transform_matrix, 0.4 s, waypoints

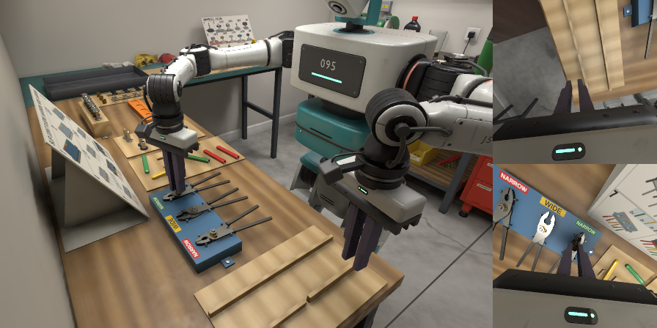R 538 -111 59, 0 0 -100, 38 -93 0, 13. L 402 328 113, 0 0 -100, -13 -99 0, 15. Base. Camera 763 508 521, -50 -69 -53, -81 58 1
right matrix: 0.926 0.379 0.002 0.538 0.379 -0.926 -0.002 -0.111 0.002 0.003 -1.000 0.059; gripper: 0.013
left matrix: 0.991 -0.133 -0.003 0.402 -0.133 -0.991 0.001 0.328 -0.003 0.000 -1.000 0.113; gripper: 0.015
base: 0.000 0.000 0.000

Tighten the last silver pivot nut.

right matrix: 0.893 -0.450 -0.003 0.537 -0.450 -0.893 0.000 -0.109 -0.003 0.001 -1.000 0.059; gripper: 0.000
left matrix: 0.991 -0.133 -0.002 0.401 -0.133 -0.991 0.001 0.327 -0.003 0.000 -1.000 0.113
